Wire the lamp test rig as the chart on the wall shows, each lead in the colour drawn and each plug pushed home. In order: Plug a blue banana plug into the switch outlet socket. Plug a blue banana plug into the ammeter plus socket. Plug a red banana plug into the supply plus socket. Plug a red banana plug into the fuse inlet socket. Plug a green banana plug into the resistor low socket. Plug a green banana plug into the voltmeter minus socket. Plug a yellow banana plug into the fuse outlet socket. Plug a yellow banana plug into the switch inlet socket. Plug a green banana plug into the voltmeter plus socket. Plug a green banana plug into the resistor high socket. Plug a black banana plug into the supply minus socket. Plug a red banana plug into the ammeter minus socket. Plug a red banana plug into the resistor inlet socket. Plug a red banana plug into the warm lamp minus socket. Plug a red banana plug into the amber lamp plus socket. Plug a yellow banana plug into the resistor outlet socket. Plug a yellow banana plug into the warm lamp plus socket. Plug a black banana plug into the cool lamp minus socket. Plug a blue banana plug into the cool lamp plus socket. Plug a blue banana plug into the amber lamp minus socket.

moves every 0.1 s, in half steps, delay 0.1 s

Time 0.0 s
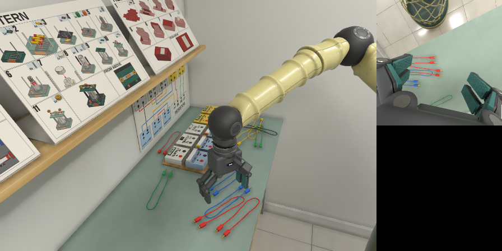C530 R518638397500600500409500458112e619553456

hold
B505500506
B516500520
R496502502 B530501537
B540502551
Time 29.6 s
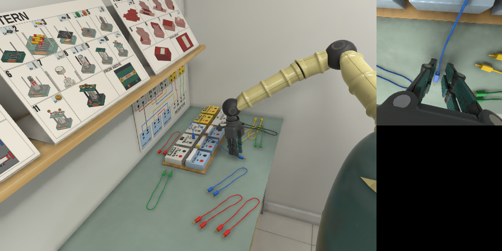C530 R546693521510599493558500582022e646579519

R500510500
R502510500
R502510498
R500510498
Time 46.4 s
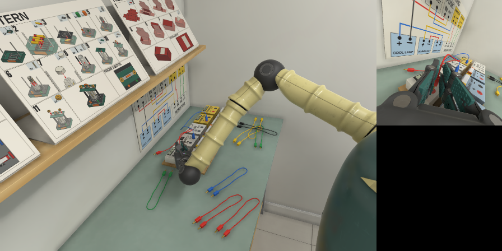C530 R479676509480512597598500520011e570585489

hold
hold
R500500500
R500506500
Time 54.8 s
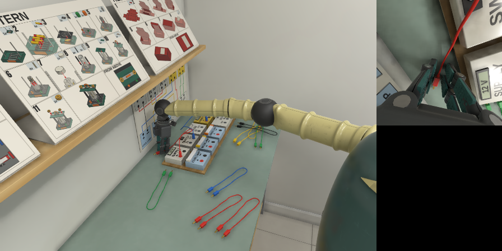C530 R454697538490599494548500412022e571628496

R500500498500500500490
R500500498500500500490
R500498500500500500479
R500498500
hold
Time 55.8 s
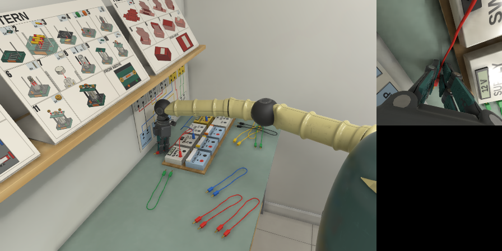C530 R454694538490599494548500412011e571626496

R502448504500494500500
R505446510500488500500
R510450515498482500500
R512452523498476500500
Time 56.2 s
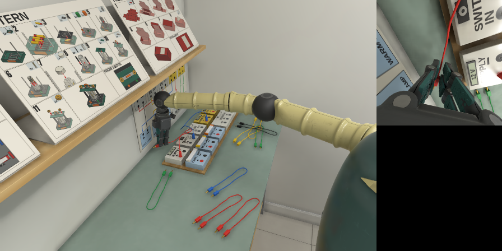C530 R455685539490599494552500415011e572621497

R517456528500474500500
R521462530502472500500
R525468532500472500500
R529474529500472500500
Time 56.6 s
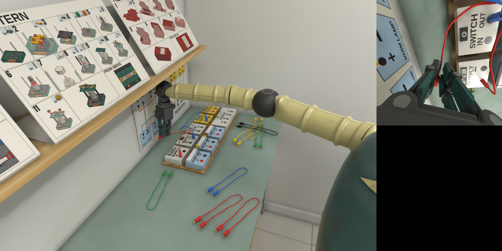C530 R459675545491599492568500427011e572617497

R529478529502470498500
R531478531508470495500
R529476529513472491500
R531474529521472486500
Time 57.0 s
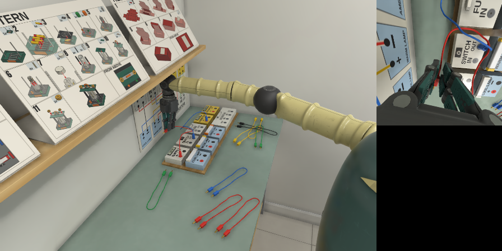C530 R465670552494600492583500444011e574614498

R529474529531472485500
R529476525539472484500
R530478521542472483500
R530478517543472485500
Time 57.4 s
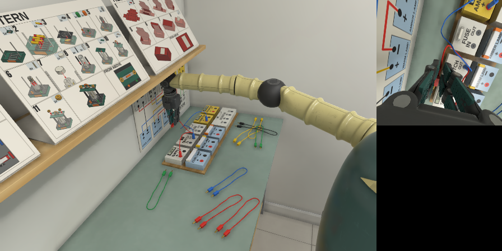C530 R473664559506598518594500466011e581605503

R530480515543472487500
R530482515545472489500
R532484513546472493500
R535488510546472495500
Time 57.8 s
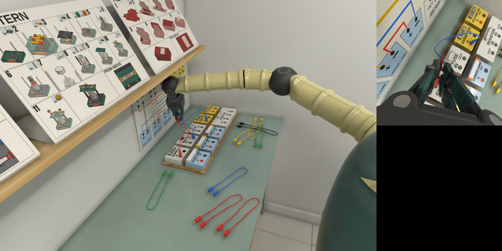C530 R479660563507585552599500487011e594595508

R539492508546472497500e569470525
R541496506544472501500
R541500506545472503500
R543506504547472505500
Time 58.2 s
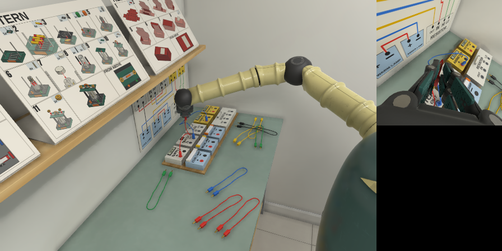C530 R488658565493562578600500509011e609589514

R544512501547472507500
R545520503543472512500
R543526506541474512500
R539536504535478512500
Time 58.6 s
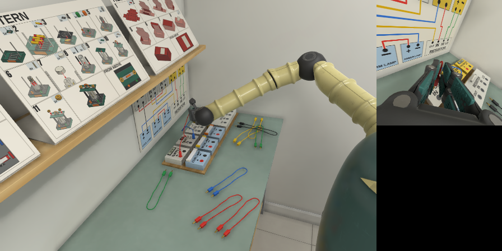C530 R496661565474535590596500528011e620589517

R530544503527484511500
R521550504517490506500
R510550503508494503500
R504540500504498502500
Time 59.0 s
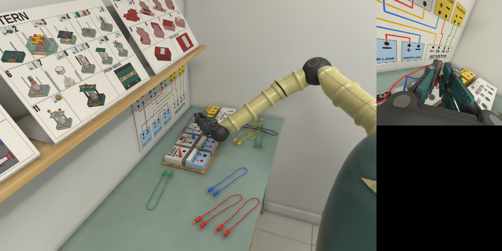C530 R503670566460514591591500541011e627596520

R500526500
R500514500
hold
R500498500
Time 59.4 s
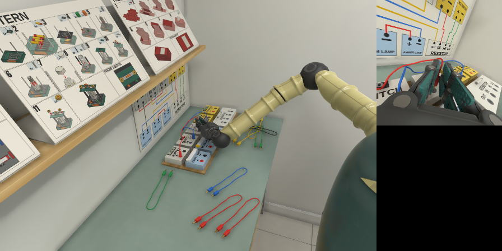C530 R504677566459512590591500541011e626601521

hold
hold
R500500502
hold
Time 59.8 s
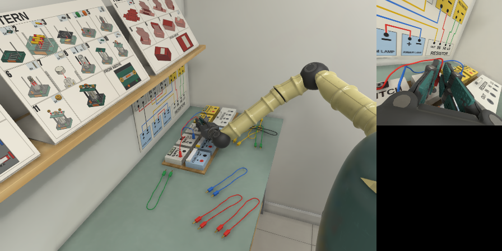C530 R504677566459512590591500541011e626601521

R500502502
R500502500
R500502498
R500502500
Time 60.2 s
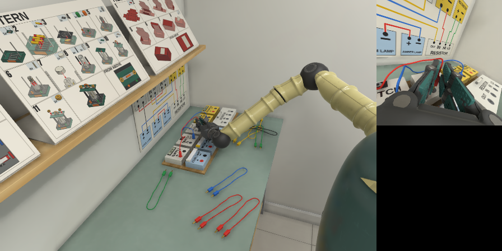C530 R504677566459512590591500541011e626601521

R500504500
R500504498
R500506498
R500508500
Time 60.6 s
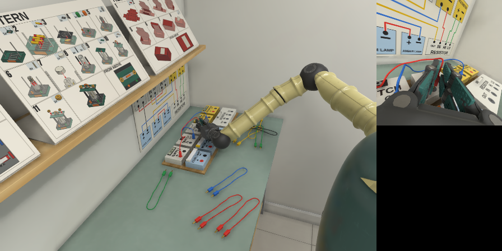C530 R504678566459512590591500541011e626602521

R500510500
R500512502
R498514502
R498514502
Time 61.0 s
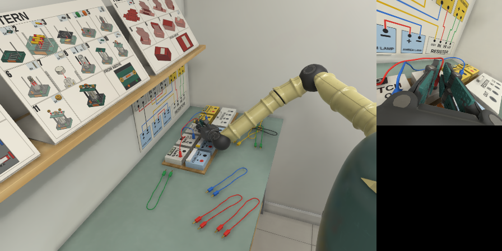C530 R504680566459512590591500541011e625603521

R500514502
R500514502
R500516502
R498514502
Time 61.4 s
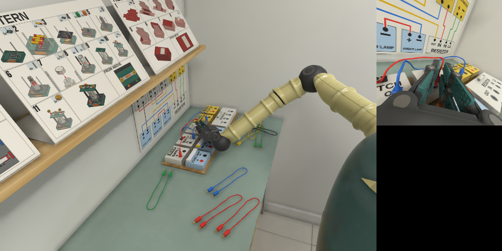C530 R504681566459511590591500541011e625604521

R498512502
R498514502
R498502502500500500500
hold
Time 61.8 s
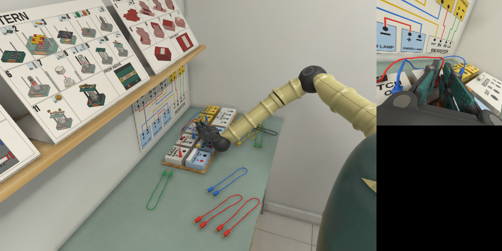C530 R504681566459511591591500541011e624604521

hold
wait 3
R500500500
hold
hold
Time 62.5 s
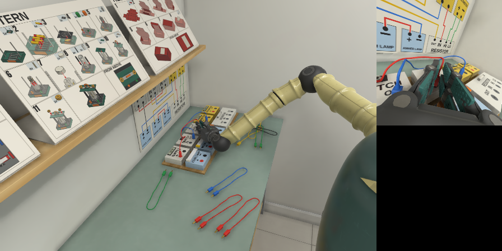C530 R504681566459511591591500541011e625604521

hold
R498500500500500500514
R498500500500500500511
hold
hold
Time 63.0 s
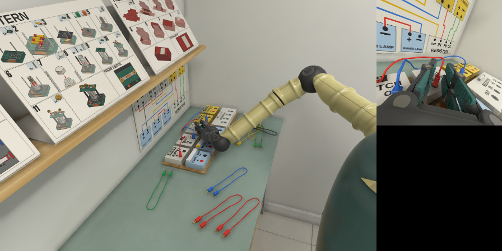C530 R504682566459511591591500541022e624604521

hold
R502500496
R503500494
R508494483
R513488470
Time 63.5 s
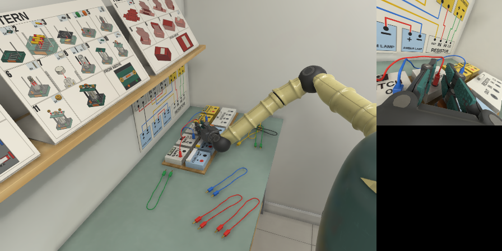C530 R504682565459511591591500541022e625604521

R519480456498500498500
R524472441496500498500
R527458435492504497500
R533448436483508494505
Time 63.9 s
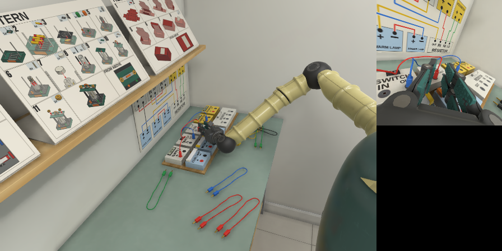C530 R509677554459514590591500541022e629600521

R555456454473514489500
R582474477464518486500
R596488496456520485500
R597496502452522485500
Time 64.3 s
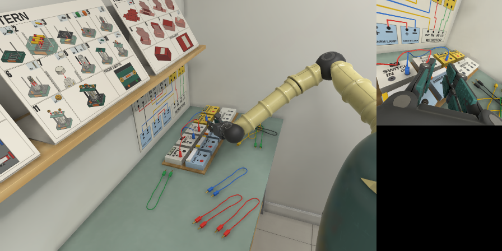C530 R524669546471537588595500531027e640591521

R593500502450522487500
R591504502449522489503
R593504506447522492500
R595508508447522494504
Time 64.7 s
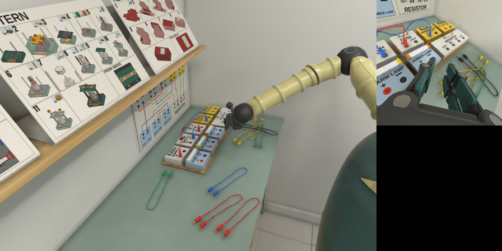C530 R547670547490572568599500514030e665586520

R596510510447522496500
R594514510447522496500
R590520513448522499500
R588530511448522501503
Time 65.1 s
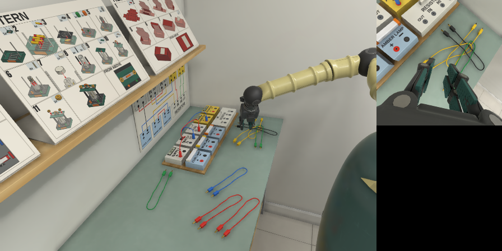C530 R568673549501593536600500498032e684590518

R584542511450522503500
R573550510454520505500
R551554509462516504500
R529554507472512503500
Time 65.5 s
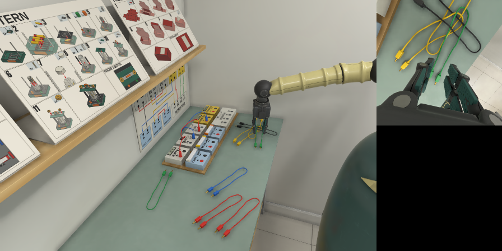C530 R583683551500600503599500483035e695598516

R513546505484508502500
R504532502492504501504
R502516500
hold
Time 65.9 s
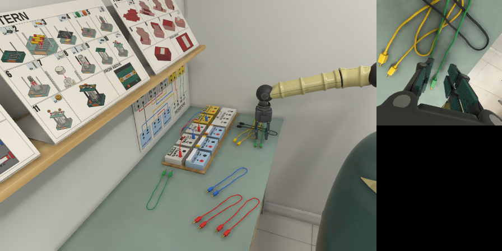C530 R585691552499600494598499479038e695601517

R498498498500500500497
R498498498
hold
hold
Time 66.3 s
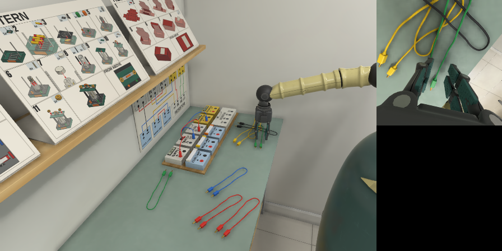C530 R585691552499600494598499479036e695601517

R500500498502500500478
R500502496502504500500
R499506494500506500500
R497508494500508500500
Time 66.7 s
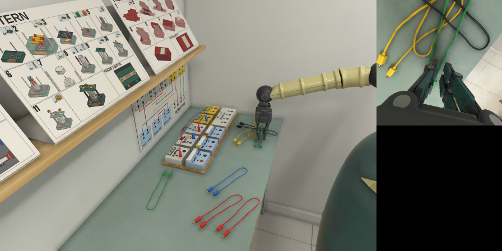C530 R585692552499600495597500478014e695601517

R497508494500508500500
R500508496
R502510498e506510499
R500510498
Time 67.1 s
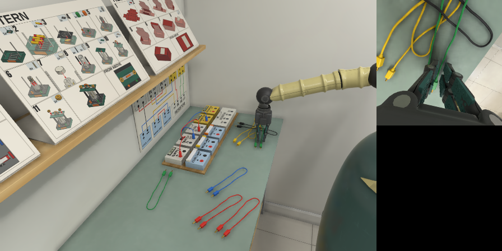C530 R585694551499600495596500474014e695603517

R500510498
R500510498
R500510498
R500508500
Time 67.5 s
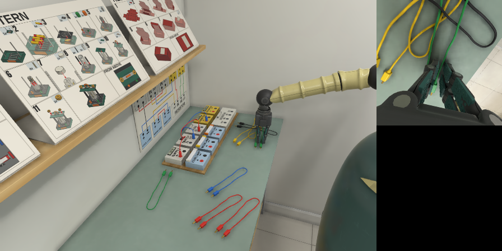C530 R585697551499600495596500474014e695604517

R498510500
R500500498
hold
R498500500
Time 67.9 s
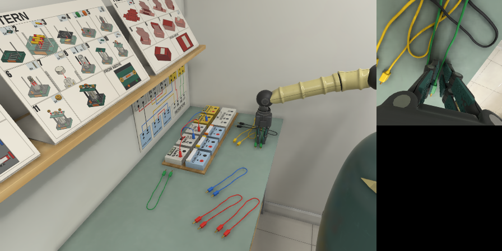C530 R585697551499600495596500474014e695604517

hold
hold
hold
R500498500500500500508
R500496498
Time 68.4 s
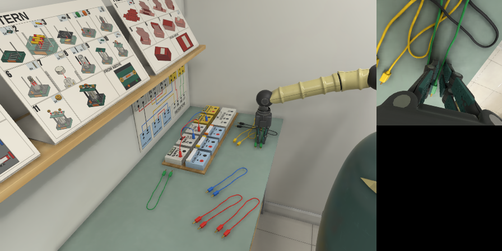C530 R585697551499600495596500474014e695604517

R497498494
R497498488
R494498483
R494498481
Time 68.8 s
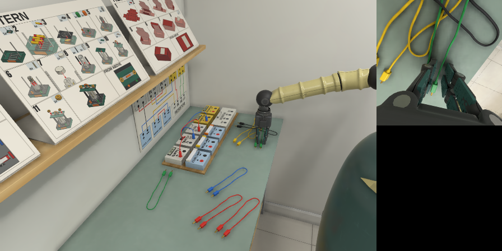C530 R585697550499600495596500474021e695603517

R494498483
R494498485500500500479
R497500488
hold
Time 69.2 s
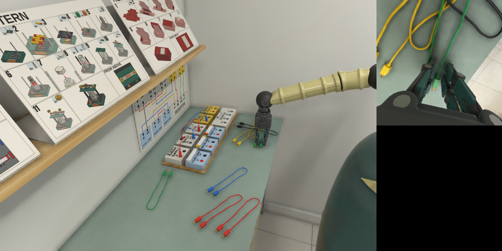C530 R584697546499600495596500474017e695603517

hold
hold
hold
R498484500
R498464500
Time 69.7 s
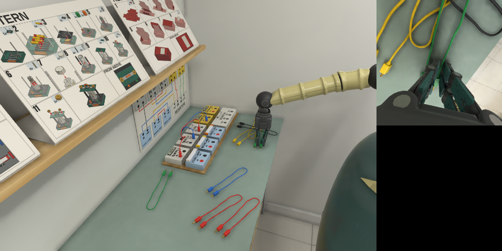C530 R584697546499600495596500474011e695603517

R500438500
R504422504502500500500
R507414511506498497500
R508414517510496495500
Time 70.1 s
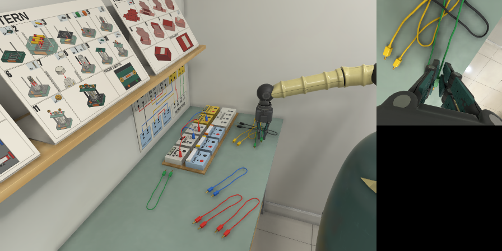C530 R584682547499600497597500474011e698597515

R508412521512494495500e511474491
R511412525514492497500e511478491
R513412527516492496500e511478491
R513412527516494496500
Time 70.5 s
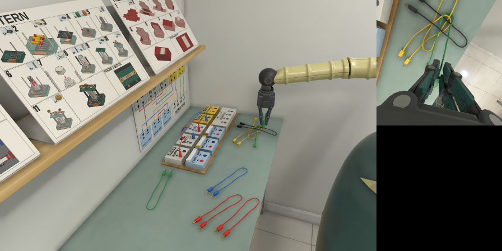C530 R586665551501600505598500478011e700593514

R511414525516494496500
R511412529516494496500
R513414531516494496500
R516414533518492496500
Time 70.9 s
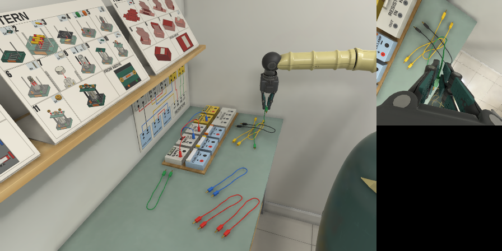C530 R589646558502599516599500483011e702587511

R517416530518492496500
R517416530516494496500
R517418530516494496500
R515418531516494498500
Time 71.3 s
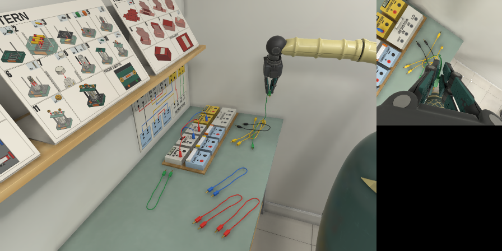C530 R594625566503595530599500489011e705580508

R517418530516492498500e509488491
R519418532518492498500
R518420534518494498500
R517418532516494498500
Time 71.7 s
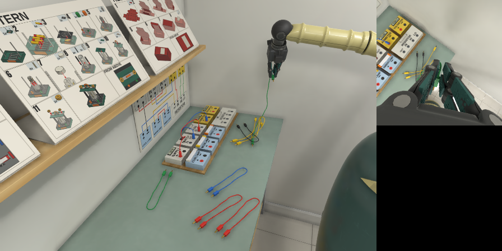C530 R598607573502591541600500495011e707577506

R517418532516494498500
R519420532516494500500
R517424532514494501500
R517428530510496499500
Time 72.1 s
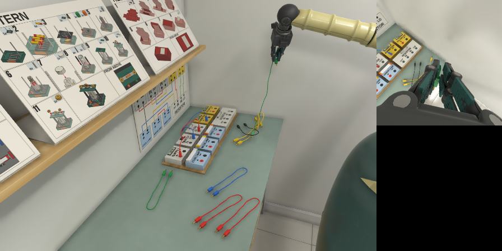C530 R602589581500586551600500499011e707573504

R515436527508498499500
R512448521
R508462515
R503474512
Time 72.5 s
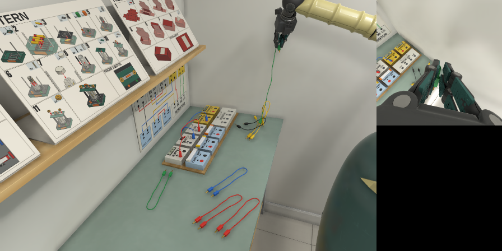C530 R605578586499584555600500501011e706570503

R501486506
hold
hold
hold
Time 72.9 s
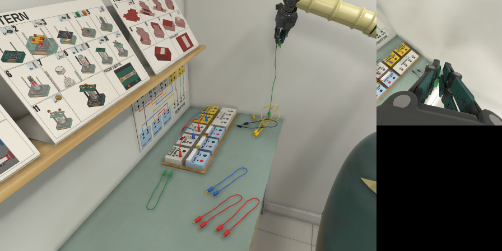C530 R606574588500584555600500501011e705568503

hold
hold
hold
hold
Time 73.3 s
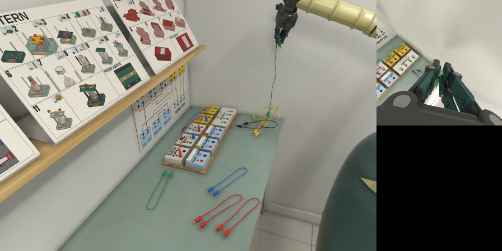C530 R606575588500584555600500501011e705568503

hold
hold
hold
hold
hold
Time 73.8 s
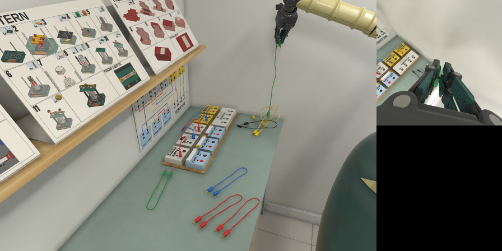C530 R606575588500584555600500501011e705568503

hold
hold
hold
hold
hold
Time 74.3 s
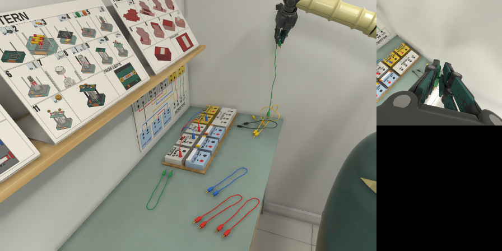C530 R606575588500584555600500501011e705568503

hold
hold
hold
R488486501
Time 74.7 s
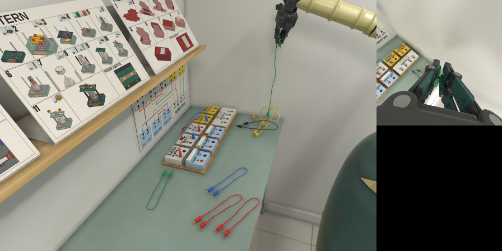C530 R606575588500584555600500501011e705568503

R475470507e471486507
R461456510
R453450511
R450446503
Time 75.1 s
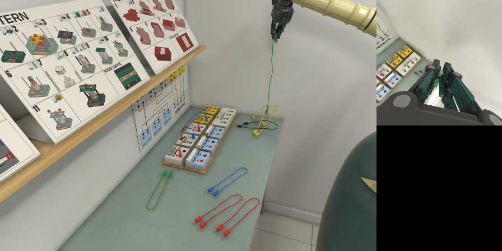C530 R600568590500584554600500501011e699565504

R449446495
R453454477
R457464458
R466476445
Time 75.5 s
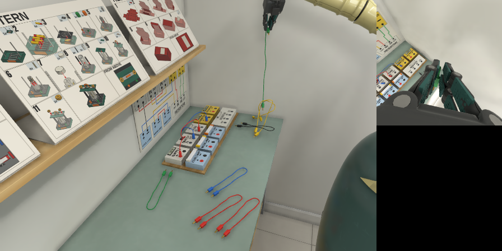C530 R589557587500584555600500501011e688557504

R473486436
R479492432
R481496430
R483500431
